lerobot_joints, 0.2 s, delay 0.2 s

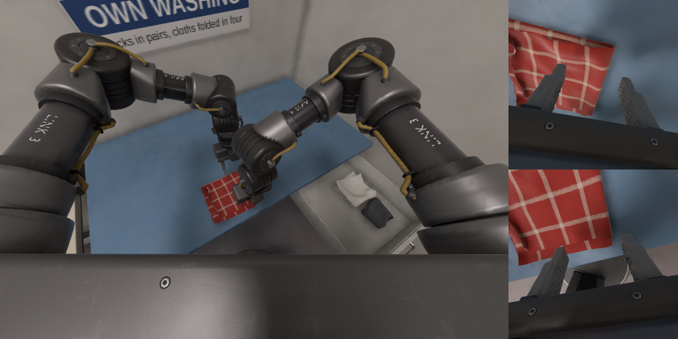R joints 94 -5 -111 121 -67 -17 7, 358 20 868, 13 13 -98, 45 -89 -6, 64. L joints 95 9 -114 93 -66 15 20, 478 80 869, -18 -3 -98, 44 -90 -6, 64. Torso joints 733. Base. Head 0 57. Camera 120 1 1416, 54 0 -84, 0 -100 0
{"right_j1.pos": 94.4, "right_j2.pos": -5.5, "right_j3.pos": -111.2, "right_j4.pos": 120.6, "right_j5.pos": -67.1, "right_j6.pos": -17.3, "right_j7.pos": 7.0, "right_grip.pos": 59, "left_j1.pos": 95.5, "left_j2.pos": 8.9, "left_j3.pos": -114.4, "left_j4.pos": 92.6, "left_j5.pos": -66.0, "left_j6.pos": 14.9, "left_j7.pos": 19.9, "left_grip.pos": 58, "t1.pos": 733.5, "forward.pos": 0.0, "left.pos": 0.0, "turn_left.pos": 0.0, "pan.pos": 0.1, "tilt.pos": 57.2}

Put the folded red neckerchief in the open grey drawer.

{"right_j1.pos": 91.1, "right_j2.pos": -4.4, "right_j3.pos": -113.6, "right_j4.pos": 118.0, "right_j5.pos": -65.0, "right_j6.pos": -22.3, "right_j7.pos": 0.4, "right_grip.pos": 59, "left_j1.pos": 92.3, "left_j2.pos": 9.2, "left_j3.pos": -114.9, "left_j4.pos": 88.9, "left_j5.pos": -64.4, "left_j6.pos": 15.2, "left_j7.pos": 18.8, "left_grip.pos": 58, "t1.pos": 733.3, "forward.pos": 0.0, "left.pos": 0.0, "turn_left.pos": 0.0, "pan.pos": 0.1, "tilt.pos": 57.2}
